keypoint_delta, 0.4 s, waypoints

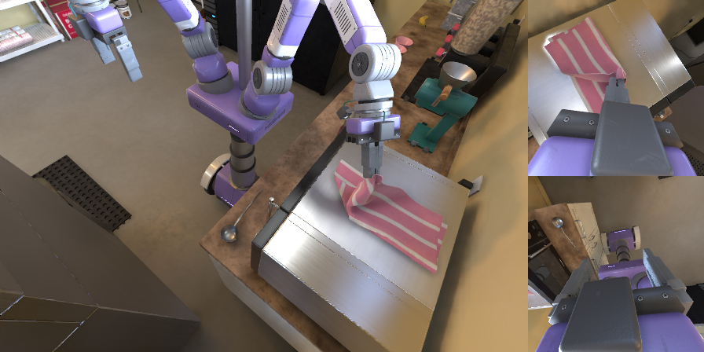R -317 343 517, 0 100 0, -79 0 61, 94. L 262 421 288, 15 75 -65, -98 0 -22, 2. Camera 825, 5 84 54, 100 -6 0

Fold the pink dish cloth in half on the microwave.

R500500500 L496510507496502501505502502
